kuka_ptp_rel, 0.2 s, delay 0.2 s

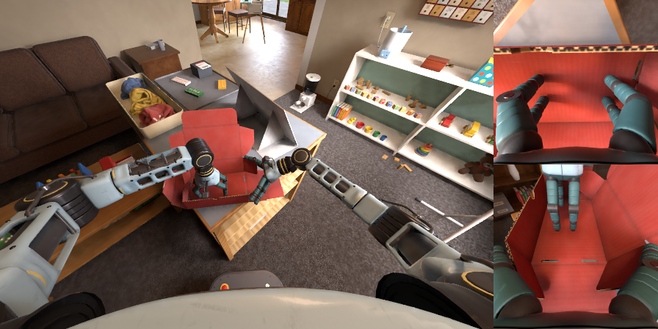R joints 32 32 -48 81 103 -59 8, 475 -26 860, -1 87 -49, 100 4 6, 112, tips 19 -95 112, 19 92 115, -19 94 113, -19 -96 112. L joints 59 35 -79 97 64 -86 -26, 446 118 837, 0 0 -100, -5 100 0, 85, tips 18 49 131, 19 -52 131, -19 -51 131, -19 51 131. Torso joints 719. Base. Head -3 53. Camera 123 -4 1416, 61 -3 -79, -5 -100 0

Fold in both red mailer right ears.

R: PTP_REL {A1 -0.50, A2 -0.49, A3 1.82, A4 -2.92, A5 2.70, A6 -2.07, A7 -3.88}
R: SET_index({index_x 0.0, index_y 1.5, index_z -0.6})
R: SET_ring({ring_x 0.0, ring_y 0.8, ring_z 1.1})
L: PTP_REL {A1 -0.04, A2 0.15, A3 0.01, A4 0.19, A5 -0.03, A6 0.04, A7 0.04}
L: GRIP(85.4)
L: SET_index({index_x 0.0, index_y 1.9, index_z -0.1})
